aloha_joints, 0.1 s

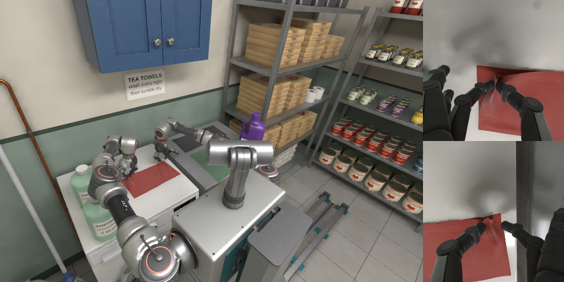R joints 78 19 -67 50 -117 91 -59, 735 -180 38, 14 -5 -99, -7 -100 4, 25, tips 0 -22 145, 23 99 132, 0 20 147, -23 102 130. L joints 95 2 -113 39 -79 76 -57, 727 57 43, 15 10 -98, -5 -99 -11, 0, tips 0 12 145, 23 -78 145, 0 -5 148, -23 -77 145. Torso joints 640. Base. Camera -199 397 932, 56 -61 -56, -69 -71 8
[1.660, 0.037, -1.970, 0.686, -1.374, 1.331, -0.998, 0.00, 0.000, 0.012, 0.145, 0.023, -0.078, 0.145, 0.000, -0.005, 0.148, -0.023, -0.077, 0.145, 1.367, 0.326, -1.173, 0.870, -2.038, 1.591, -1.029, 0.19, 0.000, -0.022, 0.145, 0.023, 0.099, 0.132, 0.000, 0.020, 0.147, -0.023, 0.102, 0.130, 0.640, 0.000, 0.000, 0.000]

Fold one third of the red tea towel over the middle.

[1.660, 0.037, -1.970, 0.685, -1.374, 1.331, -0.998, 0.00, 0.000, -0.001, 0.139, 0.023, -0.078, 0.145, 0.000, 0.018, 0.135, -0.023, -0.077, 0.145, 1.356, 0.330, -1.176, 0.868, -2.041, 1.576, -1.032, 0.18, 0.000, -0.022, 0.145, 0.023, 0.101, 0.130, 0.000, 0.020, 0.147, -0.023, 0.102, 0.129, 0.640, 0.000, 0.000, 0.000]
